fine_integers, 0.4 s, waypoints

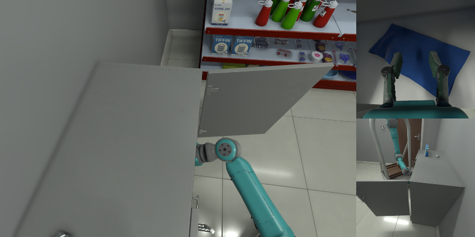R 958 23 704, 55 68 -48, 73 -67 -12, 52. Camera 779 86 1369, 39 -26 -88, -61 -79 -4
95796,2312,70434,-21765,-8596,-12037,5202

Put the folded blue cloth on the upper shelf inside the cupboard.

95445,-1474,70953,-21750,-9704,-13124,4900
